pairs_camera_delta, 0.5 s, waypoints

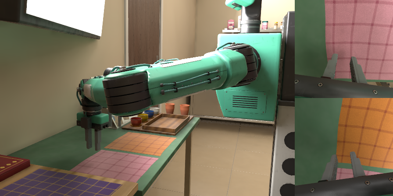R -141 112 1263, 0 98 18, 100 1 -4, 28. L -194 173 1043, -1 98 18, 87 10 -48, 28. Base. Camera 423, 1 -98 -17

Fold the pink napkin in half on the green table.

R: position x=-46 y=+54 z=-93 rotation rx=-0.3 ry=+18.4 rz=+3.5 | L: position x=-59 y=+19 z=-39 rotation rx=+0.1 ry=-7.8 rz=-1.0 | base forward=+0 left=+0 turn_left=+0.0
